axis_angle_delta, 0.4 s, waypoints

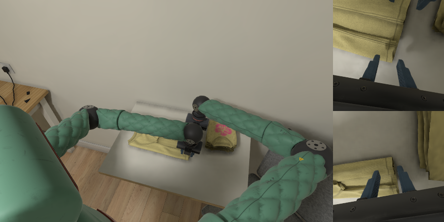R 756 -99 53, -15 11 -98, 10 -99 -12, 38. L 637 -107 54, 13 13 -98, 10 -99 -12, 38. Base. Camera 47 -284 1017, 62 29 -73, 38 -92 -4

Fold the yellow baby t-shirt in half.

right position: -0.1 0.1 -0.9; rotation: -0.99 -0.16 0.00 0.8; gripper: 3.5
left position: 0.1 0.1 -0.9; rotation: -0.97 -0.23 -0.01 0.6; gripper: 3.4
base: 0.0 0.0 0.0
